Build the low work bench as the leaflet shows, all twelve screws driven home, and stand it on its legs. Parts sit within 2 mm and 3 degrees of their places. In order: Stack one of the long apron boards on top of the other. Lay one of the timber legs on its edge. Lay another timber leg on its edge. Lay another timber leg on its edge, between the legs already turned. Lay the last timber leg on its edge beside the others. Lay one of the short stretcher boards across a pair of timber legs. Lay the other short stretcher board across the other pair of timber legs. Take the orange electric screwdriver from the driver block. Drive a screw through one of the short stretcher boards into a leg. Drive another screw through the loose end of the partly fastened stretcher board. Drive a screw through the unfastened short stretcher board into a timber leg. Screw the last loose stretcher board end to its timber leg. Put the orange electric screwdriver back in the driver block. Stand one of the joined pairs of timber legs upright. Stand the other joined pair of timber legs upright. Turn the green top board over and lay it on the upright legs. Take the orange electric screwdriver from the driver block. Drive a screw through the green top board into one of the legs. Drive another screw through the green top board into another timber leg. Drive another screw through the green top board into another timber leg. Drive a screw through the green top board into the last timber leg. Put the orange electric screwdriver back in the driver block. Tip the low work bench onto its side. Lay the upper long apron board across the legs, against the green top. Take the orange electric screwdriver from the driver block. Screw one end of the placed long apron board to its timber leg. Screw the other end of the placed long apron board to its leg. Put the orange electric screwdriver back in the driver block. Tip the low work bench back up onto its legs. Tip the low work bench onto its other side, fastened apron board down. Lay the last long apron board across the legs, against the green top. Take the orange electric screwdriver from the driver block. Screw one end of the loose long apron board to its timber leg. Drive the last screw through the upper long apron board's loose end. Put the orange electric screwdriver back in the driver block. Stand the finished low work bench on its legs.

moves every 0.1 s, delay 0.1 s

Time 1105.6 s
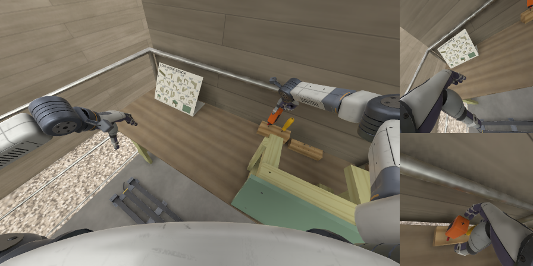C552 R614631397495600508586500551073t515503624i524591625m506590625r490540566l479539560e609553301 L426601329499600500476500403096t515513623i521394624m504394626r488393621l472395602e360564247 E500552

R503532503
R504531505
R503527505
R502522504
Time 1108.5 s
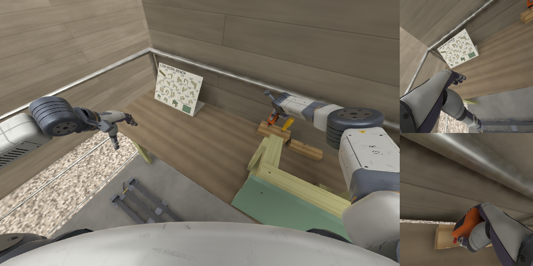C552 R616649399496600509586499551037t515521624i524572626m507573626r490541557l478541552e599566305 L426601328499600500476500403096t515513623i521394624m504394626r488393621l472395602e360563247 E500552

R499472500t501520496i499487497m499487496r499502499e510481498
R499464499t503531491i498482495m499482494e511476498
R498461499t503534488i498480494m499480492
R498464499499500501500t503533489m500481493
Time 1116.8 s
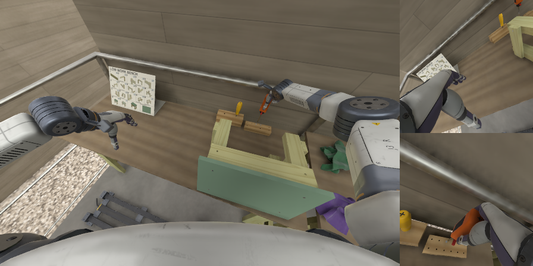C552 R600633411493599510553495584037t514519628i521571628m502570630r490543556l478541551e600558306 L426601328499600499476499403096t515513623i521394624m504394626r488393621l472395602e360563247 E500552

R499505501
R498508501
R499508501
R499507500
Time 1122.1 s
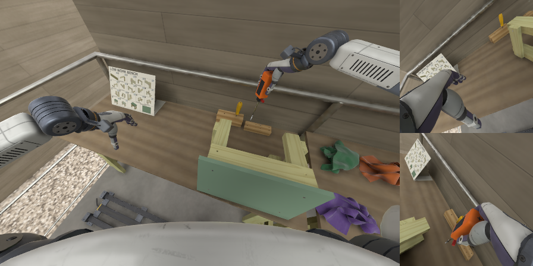C552 R567580376485599500476496597037t514518628i521571628m502570630r490543556l478541551e625536282 L426601328499600499476499403096t515513623i521394624m504394626r488393621l472395602e360563247 E500552

R463465464498476502500
R462470465499476502500
R461476465499475502500
R461484462498475503500e495496506
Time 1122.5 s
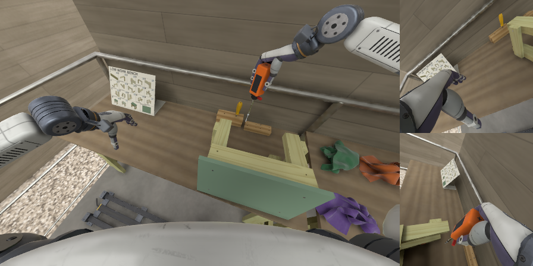C552 R553566362484599493446498584037t514518628i521571628m502570630r490543556l478541551e625532281 L426601328499600499476499403096t515513623i521394624m504394626r488393621l472395602e360563247 E500552

R461490459498476503500e496498505
R460494456498476503500e495500507
R460496456499476503500e493501510
R461497457499477503500e492500511
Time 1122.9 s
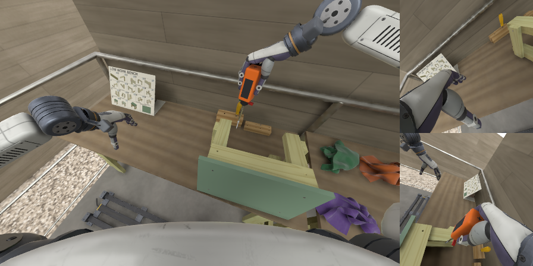C552 R538560346485598487421497561037t514518628i521571628m502570630r490543556l478541551e623531283 L426601328499600499476499403096t515513623i521394624m504394626r488393621l472395602e360563247 E500552

R465499461499479503500e490499512
R471504469498483502500
R479508479498488502500
R488508489
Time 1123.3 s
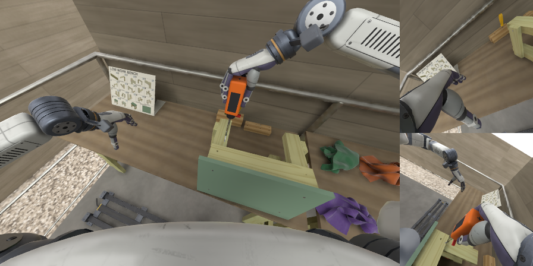C552 R523560327488597481405494532037t514518628i521571628m502570630r490543556l478541551e619531288 L426601328499600499476499403096t515513623i521394624m504394626r488393621l472395602e360563247 E500552

R496507496500498501500
R500504500
hold
hold
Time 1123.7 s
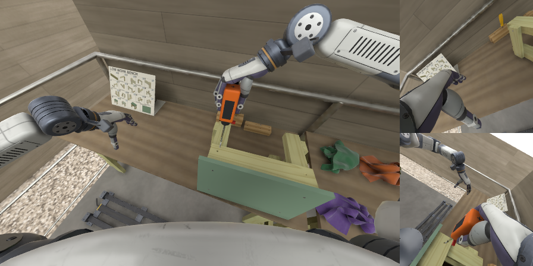C552 R520563324487597480404493527037t514518628i521571628m502570630r490543556l478541551e619533289 L426601328499600499476499403096t515513623i521394624m504394626r488393621l472395602e360563247 E500552

hold
hold
R498497501
R496497502499500500500
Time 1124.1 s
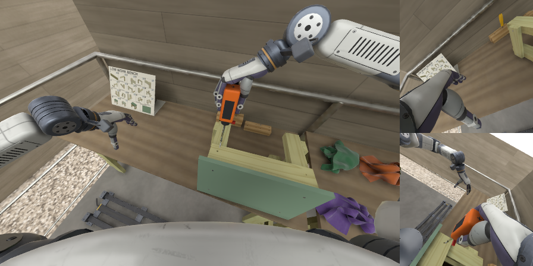C552 R520563325487597480404493527037t514518628i521571628m502570630r490543556l478541551e619533289 L426601328499600499476499403096t515513623i521394624m504394626r488393621l472395602e360563247 E500552

R496498502
R497501500
hold
R500500499
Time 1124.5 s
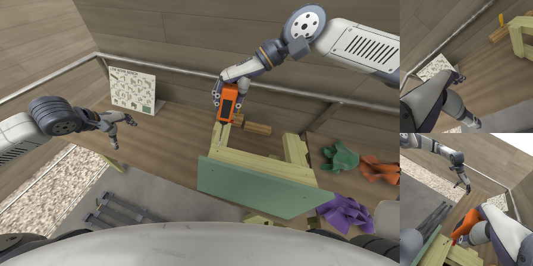C552 R518563325487597479404493527037t514518628i521571628m502570630r490543556l478541551e617533291 L426601328499600499476499403096t515513623i521394624m504394626r488393621l472395602e360563247 E500552

hold
hold
hold
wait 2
R500504499
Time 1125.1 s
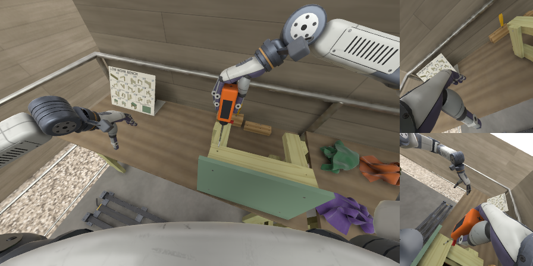C552 R518563325487597479404493527037t514518628i521571628m502570630r490543556l478541551e617533291 L426601328499600499476499403096t515513623i521394624m504394626r488393621l472395602e360563247 E500552

R500509499
R500512498
R500511498
R499510498
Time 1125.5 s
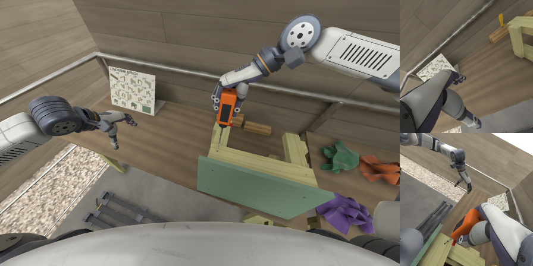C552 R518567325487597479404493527037t514518628i521571628m502570630r490543556l478541551e618534291 L426601328499600499476499403096t515513623i521394624m504394626r488393621l472395602e360563247 E500552

R499508499
R499506499
R499505500
hold
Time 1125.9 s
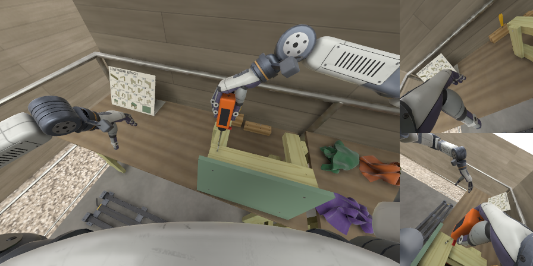C552 R518570324487597479404493527037t514518628i521571628m502570630r490543556l478541551e618536291 L426601328499600499476499403096t515513623i521394624m504394626r488393621l472395602e360563247 E500552

hold
hold
R500500500
R500495500
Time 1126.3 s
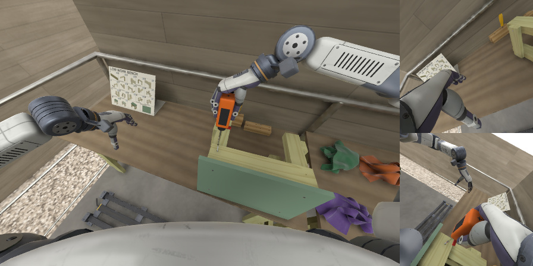C552 R518570325487597479404493527037t513518628i521571628m502570630r490543556l478541551e618536291 L426601328499600499476499403096t515513623i521394624m504394626r488393621l472395602e360563247 E500552

R500487502
R500480503e497490501
R500481503e498489500
R500486501
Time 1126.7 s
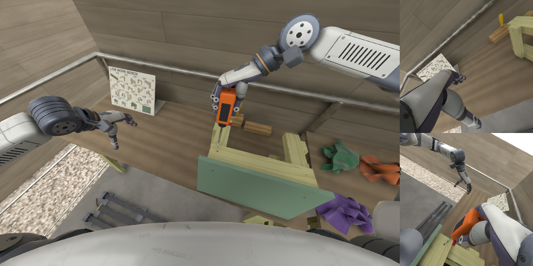C552 R518566325487597479404493527037t513518628i521571628m502570630r490543556l478541551e617535291 L426601328499600499476499403096t515513623i521394624m504394626r488393621l472395602e360563247 E500552

R500494500
R500500500
hold
hold
